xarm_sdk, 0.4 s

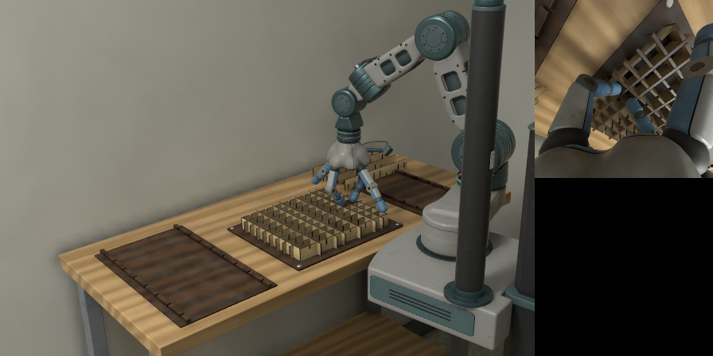R 424 -111 43, 1 3 -100, 16 99 3, 21, tips 0 -20 154, 124 0 138, 0 20 154, -124 0 138. Base. Camera -580 1227 776, 64 -67 -37, -73 -68 -4
arm.set_servo_cartesian([424.3, -110.8, 43.3, 178.3, 0.2, 170.9])
arm.set_gripper_position(110)
arm.move_thumb(0.0, -19.5, 154.1)
arm.move_index(123.6, 0.0, 138.3)
arm.move_middle(0.0, 20.2, 153.6)
arm.move_ring(-124.0, 0.0, 138.2)
base.move(0.0, 0.0, 0.0)

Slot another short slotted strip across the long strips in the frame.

arm.set_servo_cartesian([429.1, -131.5, 68.7, 178.4, 0.2, 164.0])
arm.set_gripper_position(250)
arm.move_thumb(0.0, -32.8, 160.4)
arm.move_index(123.5, 0.0, 138.4)
arm.move_middle(0.0, 27.5, 158.9)
arm.move_ring(-124.1, 0.0, 138.4)
base.move(0.1, 0.0, 0.0)
